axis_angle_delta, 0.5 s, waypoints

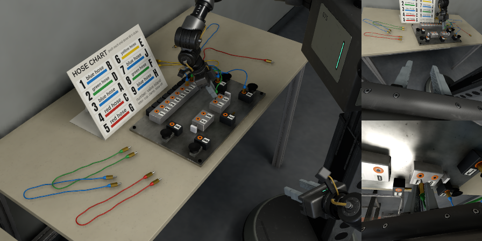R 419 -270 92, -48 13 -86, -26 -96 0, 13. L 385 436 329, 30 -81 -50, -94 -34 0, 40. Base. Camera 825 1118 1232, -14 -73 -67, -98 18 1

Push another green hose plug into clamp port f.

right position: -0.1 0.0 -1.3; rotation: -0.04 -0.99 -0.11 0.1; gripper: 0.0
left position: 0.0 0.0 0.1
base: 0.0 0.0 0.0
